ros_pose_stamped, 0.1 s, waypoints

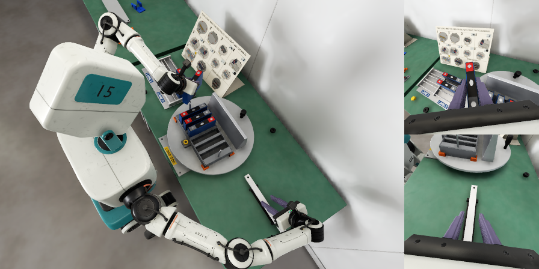R 495 -476 72, 7 57 -82, 99 -11 0, 44. L 498 136 286, 64 30 -71, 43 -90 0, 27. Base. Camera 106 -384 1096, 30 31 -90, 81 -59 6
right_pose: {position: {x: 0.4950, y: -0.4765, z: 0.0720}, orientation: {x: -0.711, y: -0.635, z: -0.227, w: 0.201}}
right_gripper: {position: 0.0436}
left_pose: {position: {x: 0.4978, y: 0.1361, z: 0.2855}, orientation: {x: -0.902, y: -0.202, z: -0.373, w: 0.083}}
left_gripper: {position: 0.0268}
base: {forward: 0.0000, left: 0.0000, turn_left: 0.000}

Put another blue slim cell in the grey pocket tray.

right_pose: {position: {x: 0.4952, y: -0.4766, z: 0.0721}, orientation: {x: -0.711, y: -0.635, z: -0.227, w: 0.200}}
left_pose: {position: {x: 0.4711, y: 0.0340, z: 0.2943}, orientation: {x: -0.921, y: -0.067, z: -0.383, w: 0.026}}
left_gripper: {position: 0.0000}
base: {forward: -0.0004, left: 0.0002, turn_left: 0.000}
